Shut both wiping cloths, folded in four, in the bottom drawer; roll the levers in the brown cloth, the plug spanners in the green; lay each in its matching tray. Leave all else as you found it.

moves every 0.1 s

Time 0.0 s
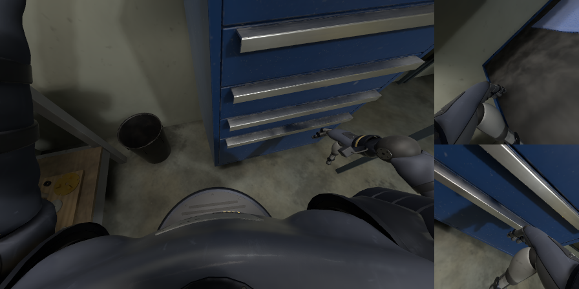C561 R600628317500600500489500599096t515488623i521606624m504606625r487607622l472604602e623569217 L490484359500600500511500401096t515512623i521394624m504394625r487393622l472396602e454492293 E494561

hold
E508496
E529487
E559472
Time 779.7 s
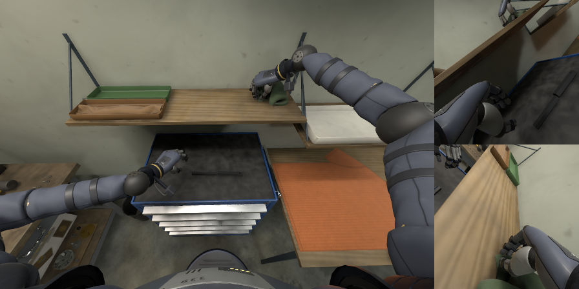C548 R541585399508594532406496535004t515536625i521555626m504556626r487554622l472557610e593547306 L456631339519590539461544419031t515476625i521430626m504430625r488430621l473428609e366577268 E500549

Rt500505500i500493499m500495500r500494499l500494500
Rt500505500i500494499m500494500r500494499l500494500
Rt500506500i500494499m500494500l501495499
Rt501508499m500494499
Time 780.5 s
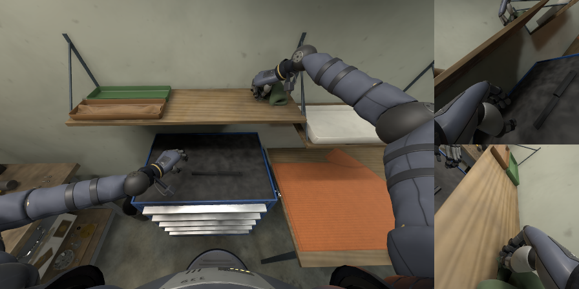C548 R541585399508594532406496535000t514539625i522550626m504551626r487547621l473549609e593547306 L456631339519590539461544419031t515476625i521430626m504430625r488430621l473428609e366577268 E500549

Rm500496498
hold
Rt503517494i498491496m500495497
R501501500t504524491i498487495m501493497
Rt504527489i498486494m501492496
hold
Ri497487494
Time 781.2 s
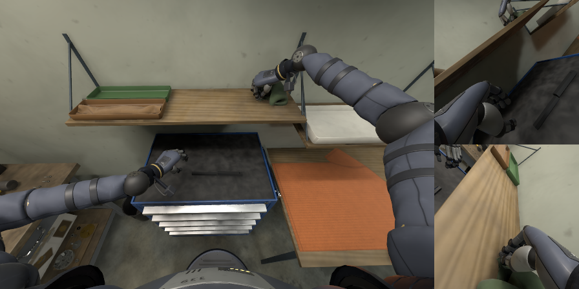C548 R541585399508594532406496535000t514541625i523547625m504551626r487547621l473549609e593547306 L456631339519590539461544419031t515476625i521430626m504430625r488430621l473428609e366577268 E500549

hold
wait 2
R500496499
R499491497
R497484495500501501500t504522491i496490496m501492496
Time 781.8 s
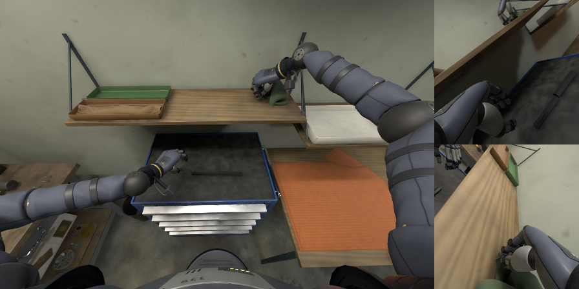C548 R541582398508594532406496535000t514541625i524547625m504551626r487547621l473549609e593546306 L456631339519590539461544419031t515476625i521430626m504430625r488430621l473428609e366577268 E500549

R495481493499502502500t503515494i496494497m500494497
R495480492499505503500t502513496i497495498m500495498
R495481491499508504500
R496482490499509504500
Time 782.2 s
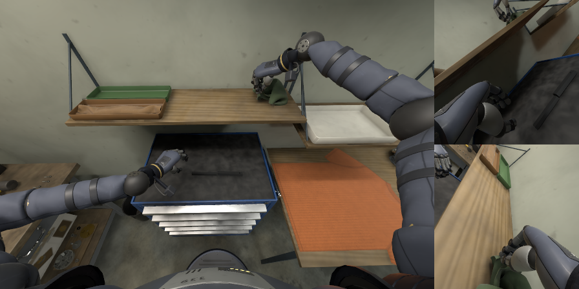C548 R538574395506595530410492543000t513541625i521549625m504551626r487547621l473549609e595543304 L456631339519590539461544419031t515476625i521430626m504430625r488430621l473428609e366577268 E500549

R496484490498508504500i499493497
R495485490498508504500
R494485490499509504500e507488493
R495486489499509504500
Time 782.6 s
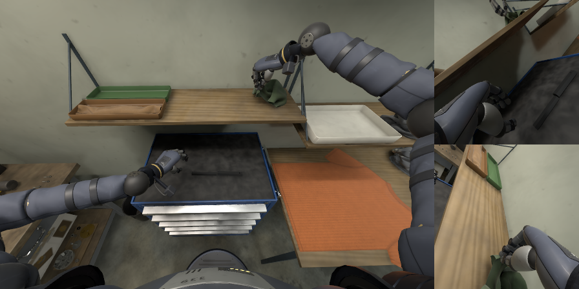C548 R536568390504596527417488554000t513541625i522549625m504552627r487547621l473549609e598538301 L456631339519590539461544419031t515476625i521430626m504430625r488430621l473428609e366577268 E500549

R496485488499508504500
R496485488500508505500
R497486488500509505500
R497487488500509505500
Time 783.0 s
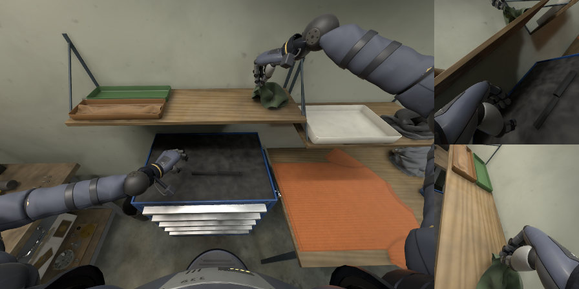C548 R534561385501596527426483565000t513541625i522549625m504552627r487547621l473549609e602535298 L456631339519590539461544419031t515476625i521430626m504430625r488430621l473428609e366577268 E500549

R496487488500508504500
R496487487500508504500
R495489487499508505500
R496490487500508505500
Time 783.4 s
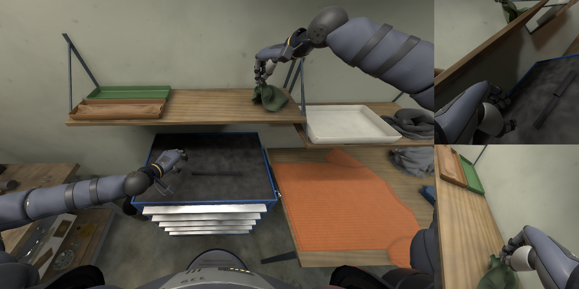C548 R532556380497596527436478573000t513541625i522549625m504551627r487547621l473549609e605532295 L456631339519590539461544419031t515476625i521430626m504430625r488430621l473428609e366577268 E500549

R497490489500507504500
R498492491500505503500
R498495494500504502500
R498498497
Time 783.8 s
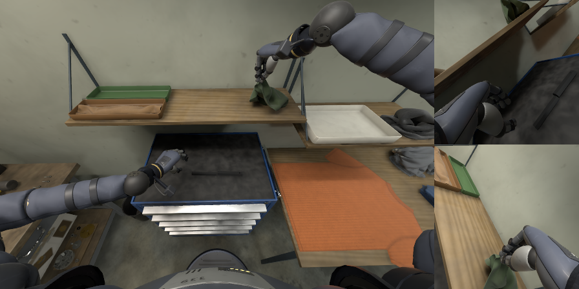C548 R531554376495596527442475577000t513541625i522549625m504551627r487547621l473549609e606531293 L456631339519590539461544419031t515476625i521430626m504430625r488430621l473428609e366577268 E500549

R499499499
hold
hold
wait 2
R499498496500501501500e501494497
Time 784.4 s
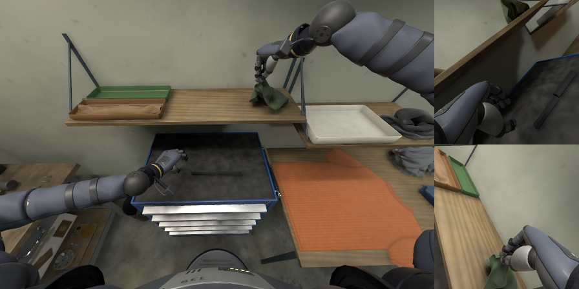C548 R531553376495596527442475578000t513541625i522549625m504551627r487547621l473549609e606531293 L456631339519590539461544419031t515476625i521430626m504430625r488430621l473428609e366577268 E500549

R497496493500503501500e502494496
R496494489500504502500e502495496
R495493487500504502500
R495492485500505502500
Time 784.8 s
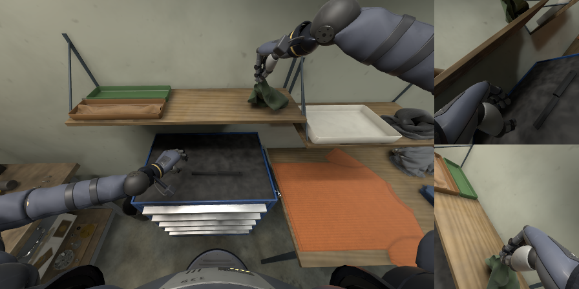C548 R529551371494596528447474581000t513541625i522549625m504551627r487547621l473549609e607528291 L456631339519590539461544419031t515476625i521430626m504430625r488430621l473428609e366577268 E500549

R494491484500506502500
R494491482500507503500
R495492481500507503500
R496494481500506502500t503514495i498491497m501494497
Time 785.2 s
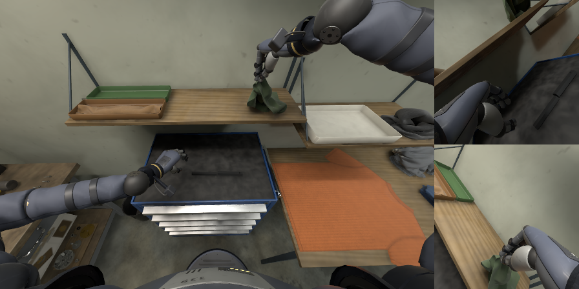C548 R527547364493596528457471586000t513541625i522550625m504551627r487547621l473549609e609526289 L456631339519590539461544419031t515476625i521430626m504430625r488430621l473428609e366577268 E500549

R496497480500506502500t503513495i499492497
R496499480500506502500i499492497
R497500480500505502500m500495497
R497500479500504502500
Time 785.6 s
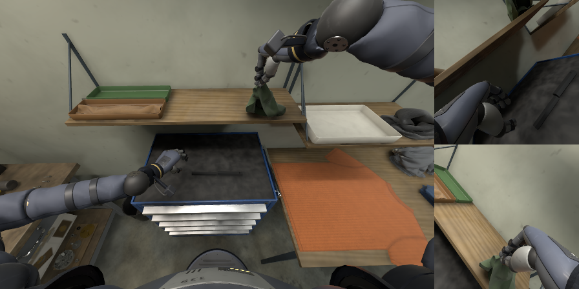C548 R525547355493595529465470589000t514540625i522548625m504551626r487547621l473549609e610525287 L456631339519590539461544419031t515476625i521430626m504430625r488430621l473428609e366577268 E500549

R497500479500505502500
R497500479500505502500e502494495
R498500480500504501500e502493494
R498500481500504501500
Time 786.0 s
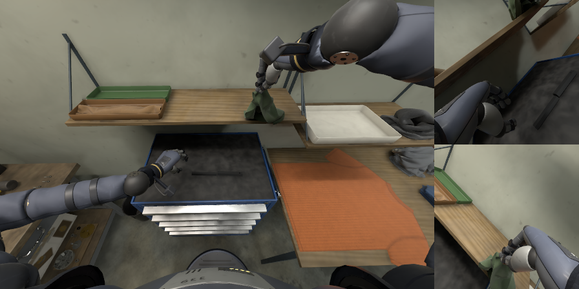C548 R524547346492595530472469591000t514542624i521547624m503551626r487547621l473549609e611523284 L456631339519590539461544419031t515476625i521430626m504430625r488430621l473428609e366577268 E500549

R498500482500504501500
R499500486500503501500
R500501490500502501500
hold
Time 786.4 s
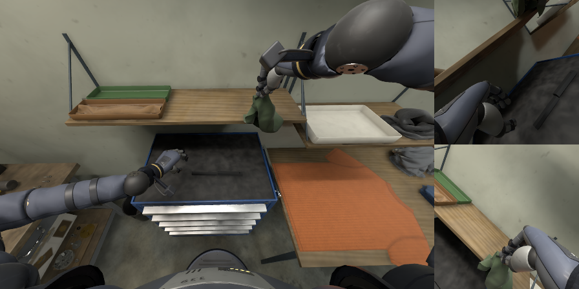C548 R524547341492595531476468592000t513542624i522548625m503551626r487547621l473549609e612522283 L456631339519590539461544419031t515476625i521430626m504430625r488430621l473428609e366577268 E500549

R500500498
hold
hold
hold
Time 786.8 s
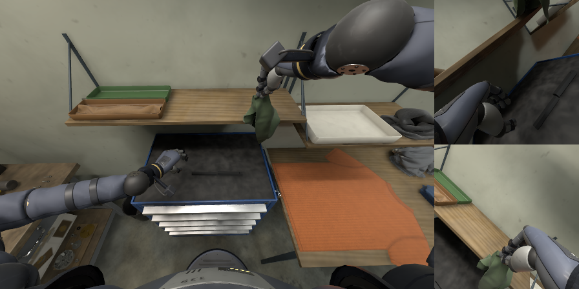C548 R524547341492595531476468592000t513542624i522548625m503551626r487547621l473549609e612522283 L456631339519590539461544419031t515476625i521430626m504430625r488430621l473428609e366577268 E500549

hold
hold
hold
hold
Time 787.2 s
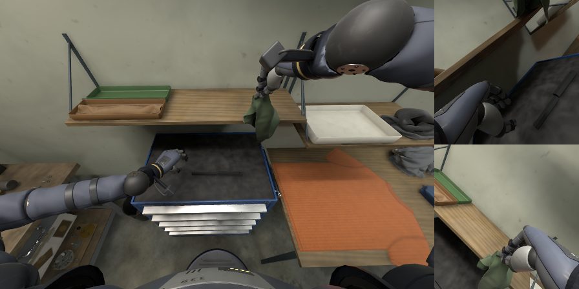C548 R524547341492595531476468592000t513542624i522548625m503551626r487547621l473549609e612522283 L456631339519590539461544419031t515476625i521430626m504430625r488430621l473428609e366577268 E500549

hold
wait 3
R498500498 L501498499500499498500
R495500497 L502496499500499495500
R492500495 L502495499501498493500
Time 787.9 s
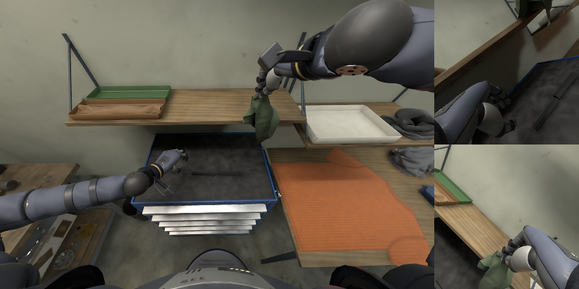C548 R523547340492595531476468592000t513542624i522548625m503551626r487547621l473549609e611522284 L456630339521589539463545419031t515476625i521430626m504430625r488430621l473428609e366577267 E500549

R490500494499500500500 L502495499501497492500
R488500492498500499500 L503495499501496491500
R488499492 L504494499501496490500
R487500491499500500500 L505494499501496489500
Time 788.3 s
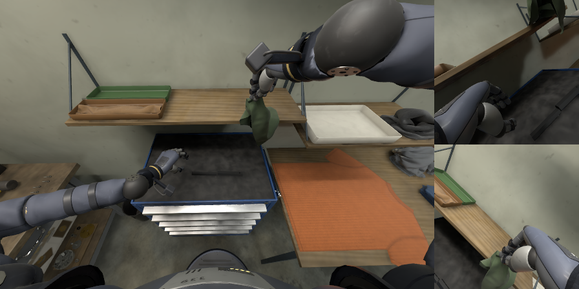C548 R518547337493595529476470592000t513542624i522548625m503551626r487547621l473549609e608519286 L458628339531585542474550418031t515476625i521430626m504430625r488430621l473428609e366580264 E500549

R487501491499500500500 L506494499501496489500
R488501491498500500500 L506494499501496489500
R490500492 L506494499501496489500
R492501494499500499500 L506495499501496489500
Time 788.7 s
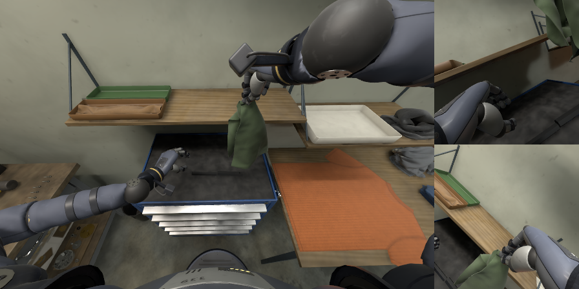C548 R513548333493596527476472593000t513542624i522548625m503551626r487547621l473549609e603517289 L461625338542579545487554417031t515476625i521430626m504430625r488430621l473428609e367584262 E500549

R494501495e494493502 L506495499501496489500
L506494499501496489500
R499500499 L506494499500496489500
L506495499500496489500e504509498
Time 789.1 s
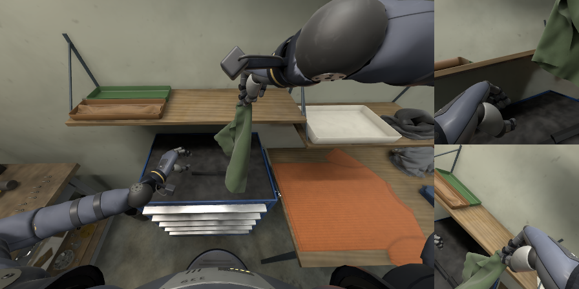C548 R511548332493596527476472593000t513542624i522548625m503551626r487547621l473549609e602515290 L464622338551571549501556417031t515476625i521430626m504430625r488430621l473428609e368588260 E500549

L506495499501496490500e505510498
L507495499501496490500e506511497
L507496498501496489500e507512496
L506496498501496489500
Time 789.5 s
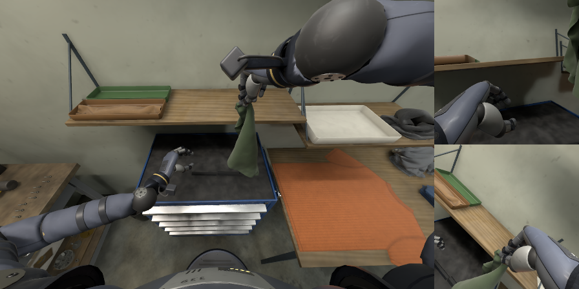C548 R511548332493596527476472593000t513542624i522548625m503551626r487547621l473549609e602515290 L467620338559561553515556418031t515476625i521430626m504430625r488430621l473428609e370593258 E500549

L507496498501496489500
L507496498501495489500
L508496498501495489500
L508496498501496489500
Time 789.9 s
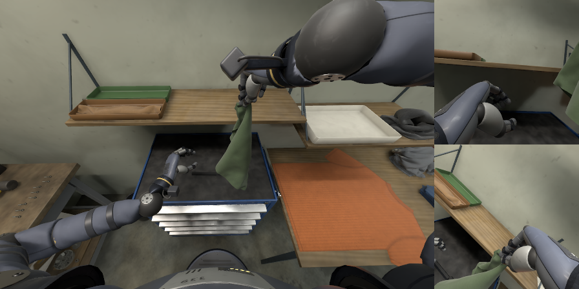C548 R511548332493596527476472593000t513542624i522548625m503551626r487547621l473549609e602515290 L470618337564550558530553421031t515476625i521430626m504430625r488430621l473428609e374599256 E500549

L508497498501496490500
L507497498501496490500
L507496497501496489500
L508497497500496489500e511513497
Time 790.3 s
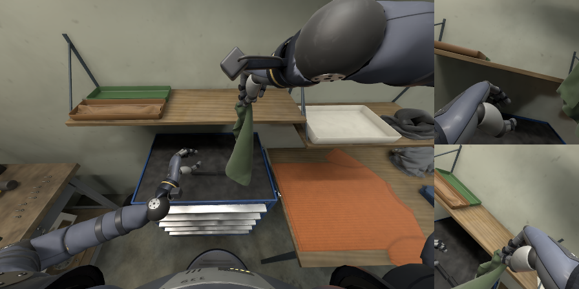C548 R511548332493596527476472593000t513542624i522548625m503551626r487547621l473549609e602515290 L473616336568539562542548423031t515476625i521430626m504430625r488430621l473428609e379606254 E500549

L508497497501496489500e512513499
L508497498501496490500e513513497
L507498498500497491500e512512496
L506498499500497493500
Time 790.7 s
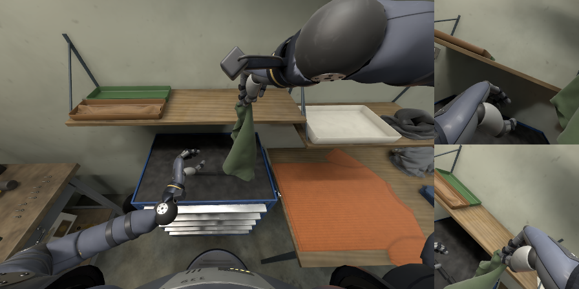C548 R511548332493596527476472593000t513542624i522548625m503551626r487547621l473549609e602515290 L477614336570528566553541426031t515476625i521430626m504430625r488430621l473428609e384611253 E500549

L504499499501498495500
L502499499
L501499500500500499500
hold
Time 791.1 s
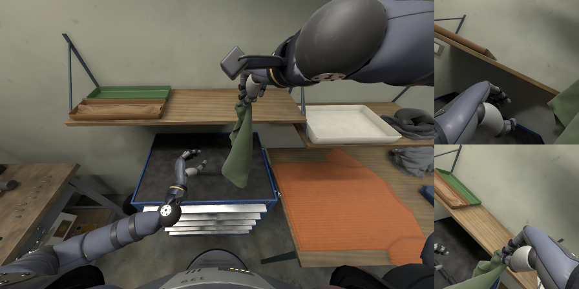C548 R511548332493596527476472593000t513542624i522548625m503551626r487547621l473549609e602515290 L478614335570524567557539427031t515476625i521430626m504430625r488430621l473428609e386613252 E500549

hold
hold
hold
hold
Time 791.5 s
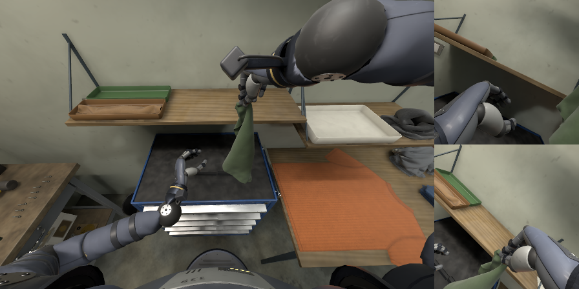C548 R511548332493596527476472593000t513542624i522548625m503551626r487547621l473549609e602515290 L478613335570524567557539427031t515476625i521430626m504430625r488430621l473428609e386613252 E500549

hold
hold
hold
hold
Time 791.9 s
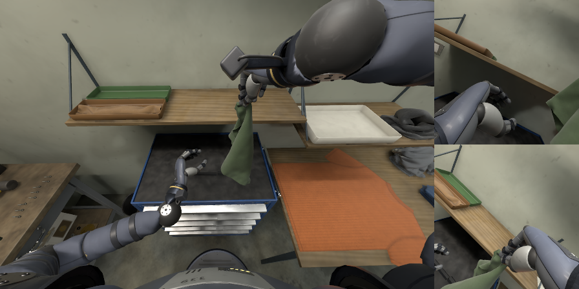C548 R511548332493596527476472593000t513542624i522548625m503551626r487547621l473549609e602515290 L478613335570524567557539427031t515476625i521430626m504430625r488430621l473428609e386613252 E500549

hold
hold
hold
hold
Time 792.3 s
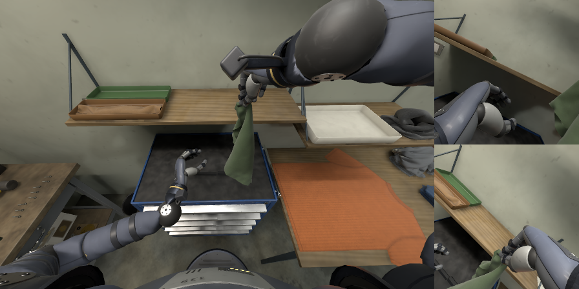C548 R511548332493596527476472593000t513542624i522548625m503551626r487547621l473549609e602515290 L478613336570524567557539427031t515476625i521430626m504430625r488430621l473428609e386613252 E500549

hold
hold
hold
hold
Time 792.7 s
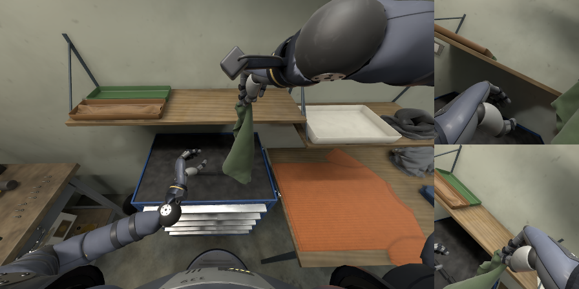C548 R511548332493596527476472593000t513542624i522548625m503551626r487547621l473549609e602515290 L478613335570524567557539427031t515476625i521430626m504430625r488430621l473428609e386613252 E500549

hold
hold
hold
hold
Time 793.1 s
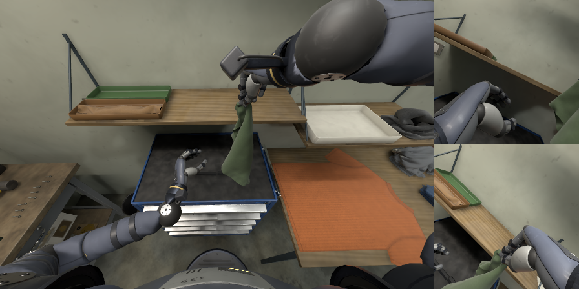C548 R511548332493596527476472593000t513542624i522548625m503551626r487547621l473549609e602515290 L478613335570524567557539427031t515476625i521430626m504430625r488430621l473428609e386613252 E500549

hold
hold
hold
hold
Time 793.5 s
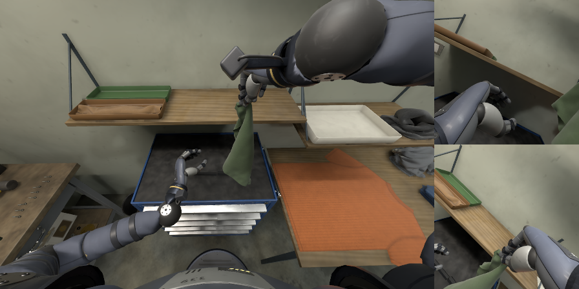C548 R511548332493596527476472593000t513542624i522548625m503551626r487547621l473549609e602515290 L478613335570524567557539427031t515476625i521430626m504430625r488430621l473428609e386613252 E500549

hold
hold
hold
hold
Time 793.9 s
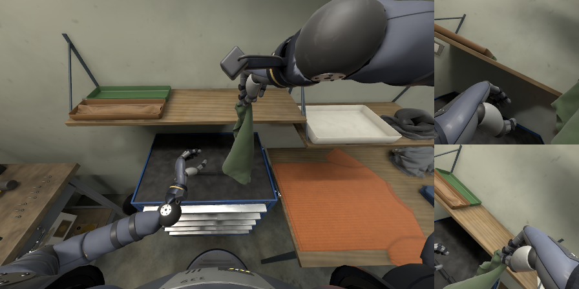C548 R511548332493596527476472593000t513542624i522548625m503551626r487547621l473549609e602515290 L478613335570524567557539427031t515476625i521430626m504430625r488430621l473428609e386613252 E500549

hold
hold
hold
hold
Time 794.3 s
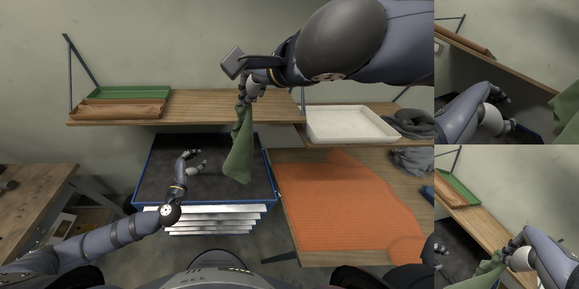C548 R511548332493596527476472593000t513542624i522548625m503551626r487547621l473549609e602515290 L478613335570524567557539427031t515476625i521430626m504430625r488430621l473428609e386613252 E500549

hold
hold
hold
hold
